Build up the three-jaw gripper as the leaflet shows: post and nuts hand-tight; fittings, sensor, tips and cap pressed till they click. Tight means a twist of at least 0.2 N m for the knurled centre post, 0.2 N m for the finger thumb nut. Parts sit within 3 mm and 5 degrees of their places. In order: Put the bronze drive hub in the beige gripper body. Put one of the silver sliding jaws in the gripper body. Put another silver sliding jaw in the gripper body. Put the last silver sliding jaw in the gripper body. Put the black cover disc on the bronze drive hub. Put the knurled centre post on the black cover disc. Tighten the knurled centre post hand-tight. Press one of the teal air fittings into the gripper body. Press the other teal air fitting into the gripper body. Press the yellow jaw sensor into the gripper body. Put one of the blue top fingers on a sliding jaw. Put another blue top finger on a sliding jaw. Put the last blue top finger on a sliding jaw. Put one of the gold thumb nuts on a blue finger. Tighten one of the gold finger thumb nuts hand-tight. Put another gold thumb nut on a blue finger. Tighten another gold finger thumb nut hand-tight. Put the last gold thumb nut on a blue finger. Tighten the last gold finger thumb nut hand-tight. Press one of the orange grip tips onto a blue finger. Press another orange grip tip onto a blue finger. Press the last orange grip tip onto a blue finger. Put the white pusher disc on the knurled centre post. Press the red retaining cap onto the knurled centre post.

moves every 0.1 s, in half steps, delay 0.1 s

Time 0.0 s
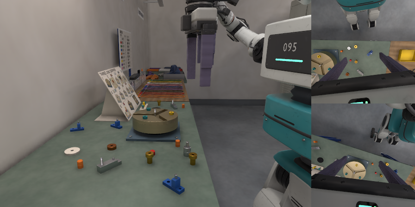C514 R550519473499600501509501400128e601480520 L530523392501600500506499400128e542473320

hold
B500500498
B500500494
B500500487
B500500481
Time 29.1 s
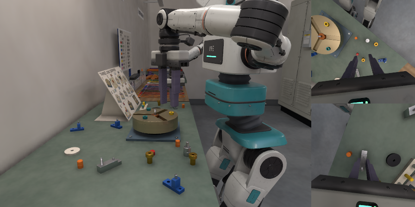C514 R530592587501600501403502476022e592494616 L512547423502600501563499422044e549490358

R487478485498508501500
R472474466498516501500 L500500500
R455468441500522500500
R444464419502524499500
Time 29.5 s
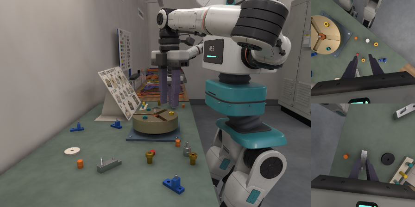C514 R526588582501600501401501484022e590495617 L512547423502600501563499422044e549490358

R442464403500526500500
R444464396498528501500
R451464392498528501500
R457466390500526500500
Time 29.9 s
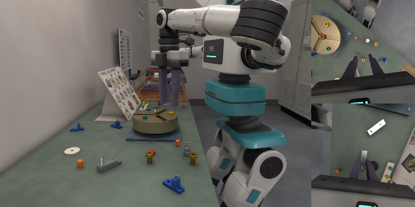C514 R513580561502600501400502504022e565504618 L512547423502600500563499422044e549490358

R464468386500526500500e365524449
R473468384498526501500
R480468383498528501500
R486470381498528501500
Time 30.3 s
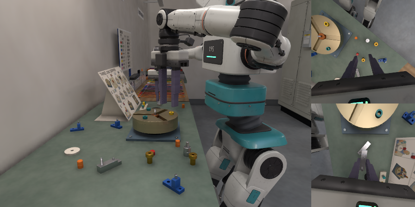C514 R506573536502600501403502524022e535510607 L512547423502600500563499422044e549490358

R493472380498526501500
R500472379497528500500
R508476389497528500500
R512482403498524501500
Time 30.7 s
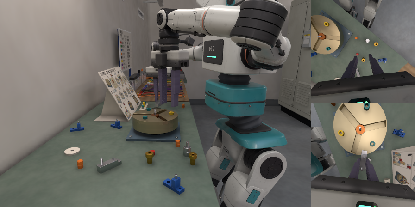C514 R505567510502600500410502544022e512511586 L512547423502600500563499422044e549490358

R514492430500520500500
R509502458500516500500
R506512482
R503516495497504500500
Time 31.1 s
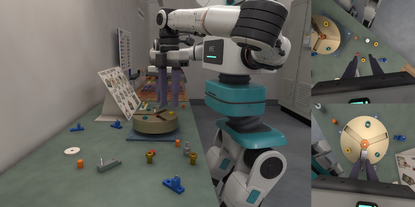C514 R508567497502600501417501556022e504511570 L512547423502600500563499422044e549490358

R500512500
R500506500500500500500
R500504500
hold
